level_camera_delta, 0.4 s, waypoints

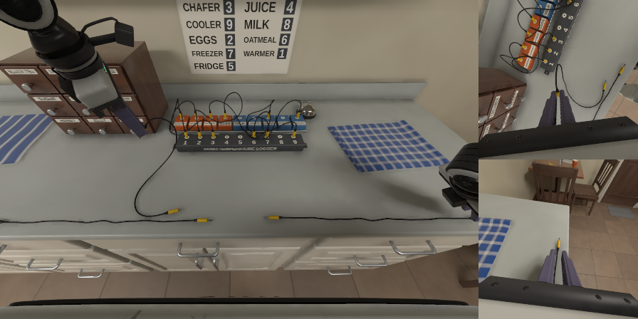R 578 402 170, 70 71 0, -1 0 -100, 17. L -249 275 330, 2 97 24, 54 19 -82, 9. Base. Head 0 50. Camera 451, 0 77 64, 100 0 0

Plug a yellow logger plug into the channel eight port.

R500500500 L648494546515486473491 B500500500
